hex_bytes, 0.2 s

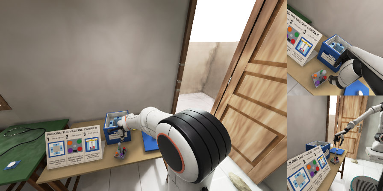R -176 646 523, -12 99 -4, -35 0 94, 22, tips 22 36 177, 22 98 178, 9 61 105, -14 57 94, -30 56 84. Base. Camera 900, 0 47 88, 100 0 0

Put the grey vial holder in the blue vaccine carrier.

8148067EA82C812770D62800800800800800800800800800800800800800800800800800800
